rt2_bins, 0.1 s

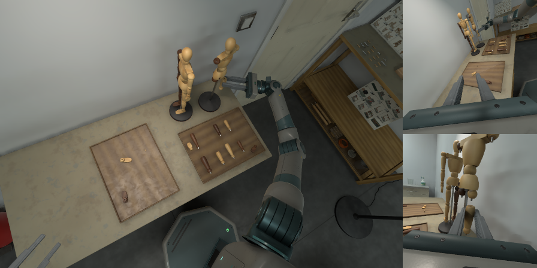R 472 -742 194, 89 46 0, 46 -89 0, 27. L 593 158 325, 14 -88 -45, -96 -1 -28, 38. Base. Camera 352 -104 1028, 7 -37 -93, -84 -53 14

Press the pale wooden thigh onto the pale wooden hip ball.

0 131 129 129 128 128 128 220 128 128 128 128 128 128 180 128 128 128
